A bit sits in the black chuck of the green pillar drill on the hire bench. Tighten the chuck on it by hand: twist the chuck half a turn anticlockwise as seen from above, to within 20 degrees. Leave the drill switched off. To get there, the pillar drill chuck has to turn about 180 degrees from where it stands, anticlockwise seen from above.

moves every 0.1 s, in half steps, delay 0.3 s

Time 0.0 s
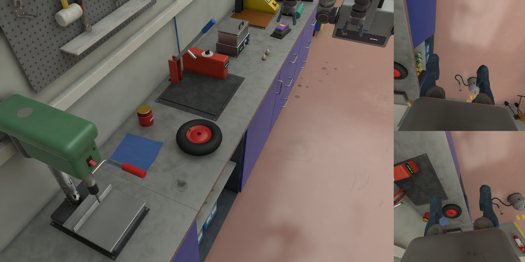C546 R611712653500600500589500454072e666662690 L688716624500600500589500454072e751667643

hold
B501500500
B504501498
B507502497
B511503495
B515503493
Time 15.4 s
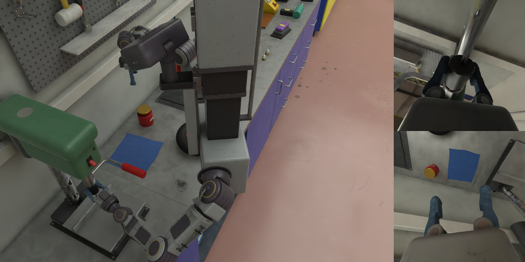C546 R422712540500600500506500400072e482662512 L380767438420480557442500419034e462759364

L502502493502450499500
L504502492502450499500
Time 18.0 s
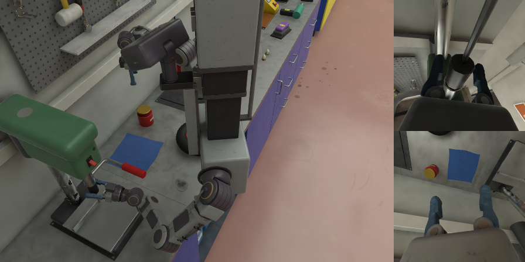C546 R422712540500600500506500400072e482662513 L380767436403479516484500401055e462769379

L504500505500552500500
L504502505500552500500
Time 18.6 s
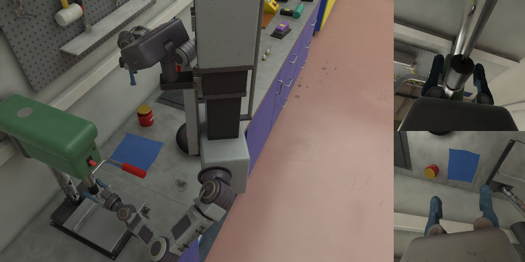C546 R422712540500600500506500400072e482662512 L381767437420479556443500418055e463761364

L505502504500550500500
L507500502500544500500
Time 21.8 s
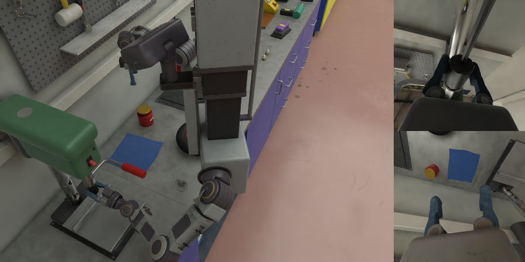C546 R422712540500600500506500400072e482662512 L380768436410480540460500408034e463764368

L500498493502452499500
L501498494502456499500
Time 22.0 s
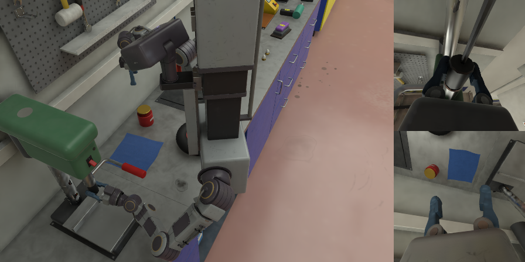C546 R422712540500600500506500400072e482662512 L380768436406480526473500404034e463767374

L501498494502464499500
hold
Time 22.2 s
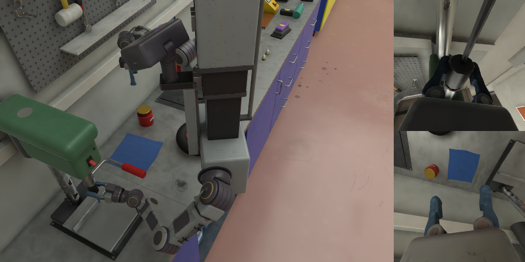C546 R422712540500600500506500400072e482662512 L380768435403480512488499401034e463770381

L502498499501488502500
L502498499501496502500
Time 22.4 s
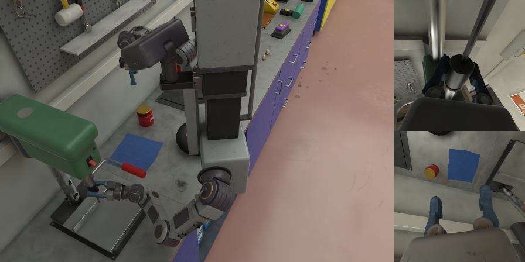C546 R422712540500600500506500400072e482662512 L380768435402480499501499400034e463772388

hold
hold
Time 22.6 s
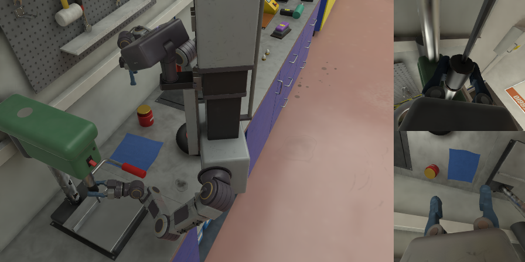C546 R422712540500600500506500400072e482662512 L380767434402480491510500400034e463773393

L500498500500500500522
hold
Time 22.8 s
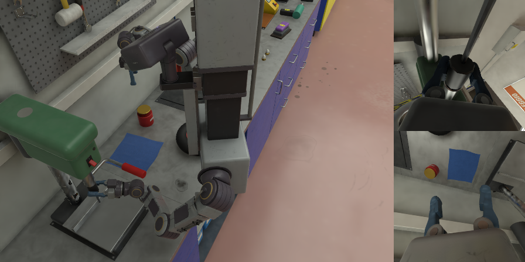C546 R422712540500600500506500400072e482662512 L380767434403480489511500401034e463773394

hold
hold
hold
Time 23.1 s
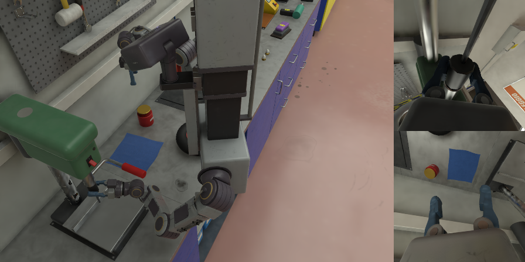C546 R422712540500600500506500400072e482662512 L380767434403480489511500401034e463773394

hold
hold
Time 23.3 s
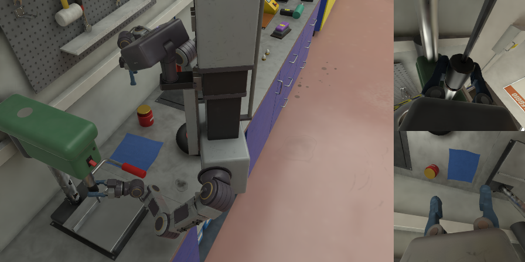C546 R422712540500600500506500400072e482662512 L380767434403480489511500401044e463773394

hold
L511504502500504500516
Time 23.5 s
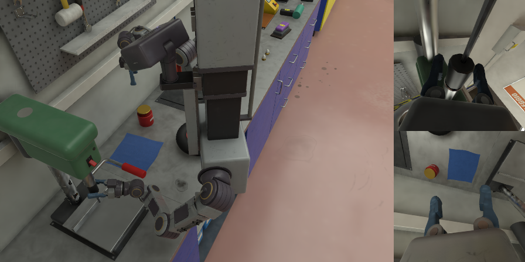C546 R422712540500600500506500400072e482662512 L380767434403480489511500401056e463773394

L532508503502514499500
L560514503500526497500e524512432
L582516496499536496500e533510403
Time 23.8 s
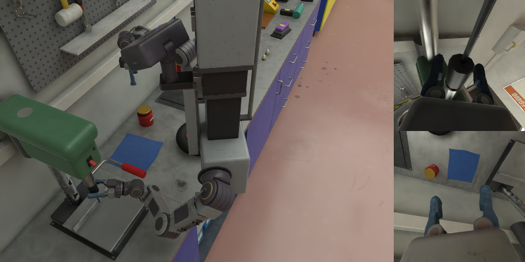C546 R422712540500600500506500400072e482662512 L380767434403480489511500401056e463773394

L592516489499538496500
L584514482499536496500
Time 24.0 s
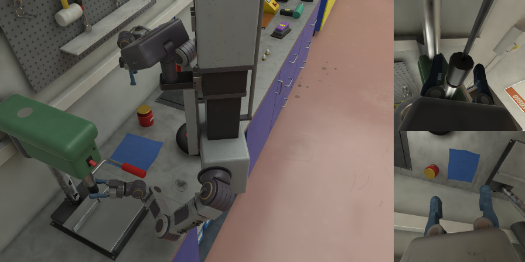C546 R422712540500600500506500400072e482662512 L383768435402480493507500400060e463773393

L564512482500528497500
L538506487
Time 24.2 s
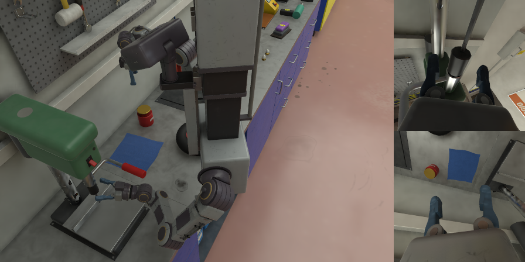C546 R422712540500600500506500400072e482662513 L390769435402482504496500400072e466774385

L515502494500508500500
hold
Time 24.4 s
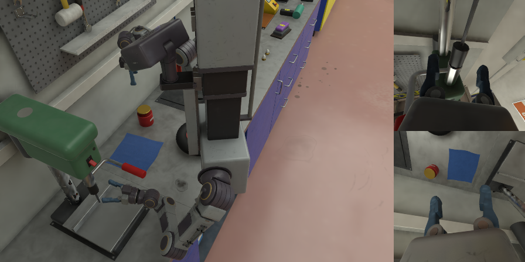C546 R422712540500600500506500400072e482662513 L397771433402484514486500401072e469774376

hold
hold
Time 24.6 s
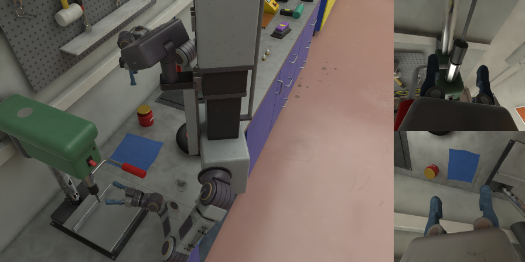C546 R422712540500600500506500400072e482662513 L401771432403484518482500402072e470773370

hold
hold
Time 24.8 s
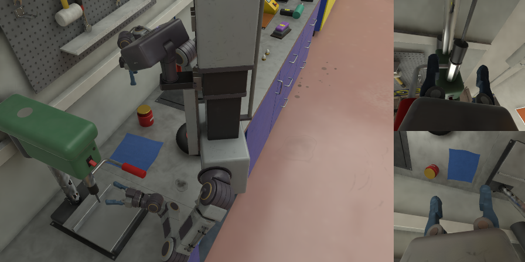C546 R422712540500600500506500400072e482662513 L401771432403484519481500402072e471772370

hold
hold
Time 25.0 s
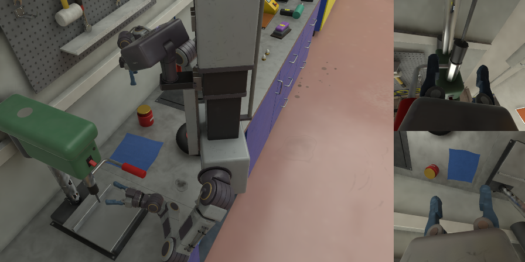C546 R422712540500600500506500400072e482662512 L401771432403484519481500402072e471772369

hold
hold
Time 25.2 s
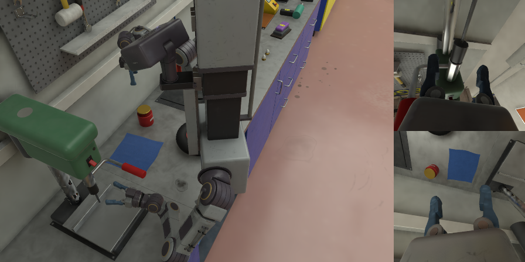C546 R422712540500600500506500400072e482662512 L401771432403484519481500402072e471772369

hold
hold
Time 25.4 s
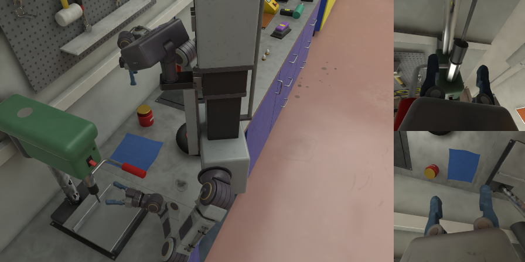C546 R422712540500600500506500400072e482662512 L401771432403484519481500402072e471772369

hold
hold
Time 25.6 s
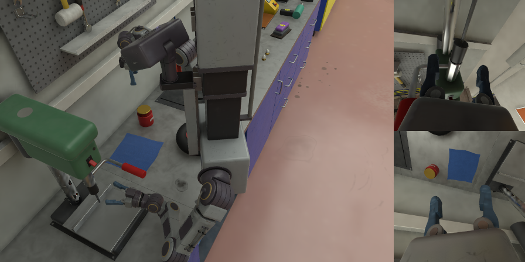C546 R422712540500600500506500400072e482662512 L401771432403484519481500402072e471772369

done
